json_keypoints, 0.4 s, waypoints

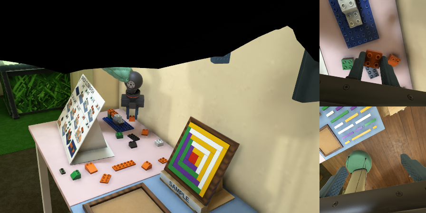R 599 -434 618, 0 0 -100, 0 -100 0, 110. L 775 588 92, 5 20 -98, 96 -27 -1, 30. Base. Camera 423 -633 672, 35 86 -38, 93 -35 6
{"right": {"points": [599.2, -434.1, 737.6, 599.0, -369.0, 617.6, 599.0, -499.0, 617.6]}, "left": {"points": [769.3, 564.1, 209.8, 799.0, 580.9, 92.0, 750.5, 594.5, 92.5]}, "base": [0.0, 0.0, 0.000]}

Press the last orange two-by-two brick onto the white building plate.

{"right": {"points": [599.1, -434.2, 737.7, 599.0, -369.1, 617.7, 599.0, -499.1, 617.6]}, "left": {"points": [752.2, 621.0, 209.0, 766.2, 652.9, 92.4, 725.8, 646.2, 92.8]}, "base": [0.1, -0.4, 0.000]}
